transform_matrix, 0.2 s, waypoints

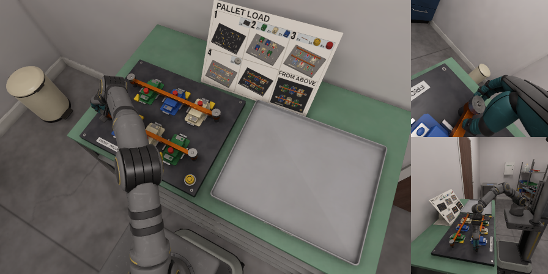R 410 469 79, 0 0 -100, -1 100 0, 40, tips 14 16 104, 21 67 106, 6 70 106. Base. Camera 163 -119 869, 36 26 -90, 47 -88 -7
matrix: -1.000 -0.010 -0.004 0.410 -0.010 1.000 0.003 0.469 0.004 0.003 -1.000 0.079; gripper: 0.040; thumb: 0.014 0.016 0.104; index: 0.021 0.067 0.106; middle: 0.006 0.070 0.106
base: 0.000 0.000 0.000

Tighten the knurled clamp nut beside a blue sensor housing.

matrix: -1.000 -0.001 0.000 0.435 -0.001 1.000 0.001 0.492 0.000 0.001 -1.000 0.079; gripper: 0.035; thumb: 0.013 0.015 0.104; index: 0.020 0.063 0.105; middle: 0.005 0.062 0.105
